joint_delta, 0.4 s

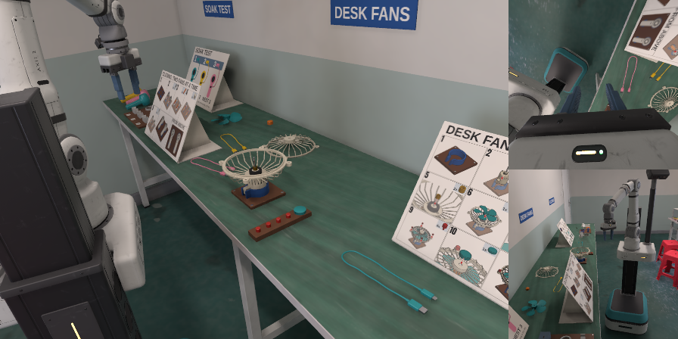R joints 27 1 117 0 62 115, 407 -174 325, 0 0 -100, 61 -79 -1, 47. Torso joints 523. Base. Camera -770 -226 603, 86 -22 -46, -31 -95 -11

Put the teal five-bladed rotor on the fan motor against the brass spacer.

R500500500500500499500 B591497462
